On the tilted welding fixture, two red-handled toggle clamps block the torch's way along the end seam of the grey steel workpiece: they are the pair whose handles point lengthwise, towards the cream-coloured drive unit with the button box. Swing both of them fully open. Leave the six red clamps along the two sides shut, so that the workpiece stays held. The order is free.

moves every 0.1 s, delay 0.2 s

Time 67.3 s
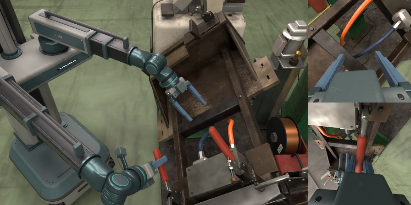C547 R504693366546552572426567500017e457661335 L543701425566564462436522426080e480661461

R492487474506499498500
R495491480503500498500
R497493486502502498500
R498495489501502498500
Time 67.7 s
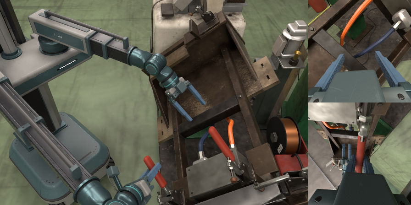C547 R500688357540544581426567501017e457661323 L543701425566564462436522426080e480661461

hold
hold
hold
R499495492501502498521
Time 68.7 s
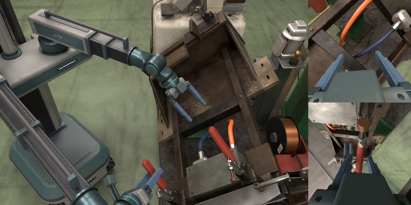C547 R499687353541542581426568502038e456661320 L543701424566564462436522426080e480661461

R487495484501502498540
R478496480499505497528
R471501484495509496500
R470505493492511495500
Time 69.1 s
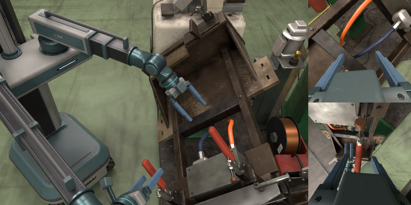C547 R496687348544541580428569504074e449661316 L543701425566564462436522426080e480661461

R473507502490512496500
R477509508490513497500 L500498501
R478508512489513497500
R480507515489512497500
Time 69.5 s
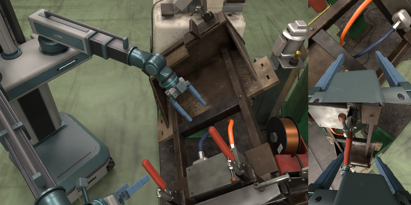C547 R484690346559546566434574508080e429661327 L543701425566564462436522426080e480661461

R481506516489512497500
R484505515490511497500
R487503513492509498500
R491501508495505499500
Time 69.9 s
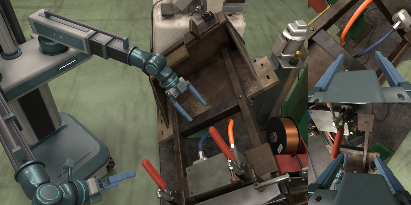C547 R476693352571551548438578508080e416661341 L543701425566564462436522426080e480661461

R496499504498502499500
hold
hold
hold
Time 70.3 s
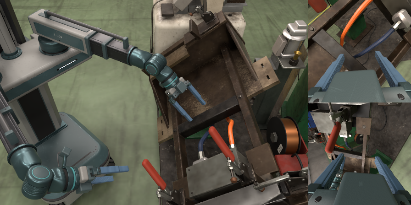C547 R473694355576553537441580507080e409661352 L543701425566564462436522426080e480661461

hold
hold
hold
hold
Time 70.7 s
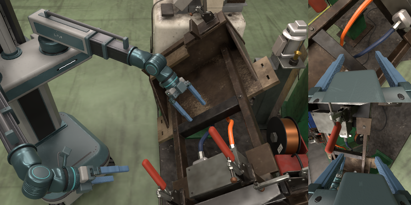C547 R473694355576553537441580507080e409661352 L543701425566564462436522426080e480661461

hold
hold
hold
hold
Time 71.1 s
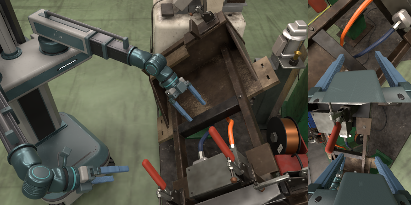C547 R473694355576553537441580507080e410661352 L543701425566564462436522426080e480661461

done
